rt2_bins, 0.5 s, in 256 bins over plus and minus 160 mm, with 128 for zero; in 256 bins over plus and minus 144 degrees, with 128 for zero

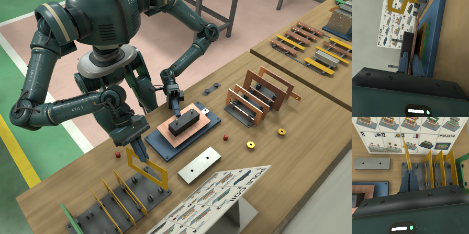R 571 -244 158, 65 -5 -76, 16 -97 20, 1. L 451 8 52, 86 -49 -11, -10 4 -99, 13. Base. Camera 941 -453 868, -46 43 -78, 67 75 1

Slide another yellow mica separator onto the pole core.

0 93 204 120 102 113 154 254 92 141 142 124 132 132 201 128 128 128
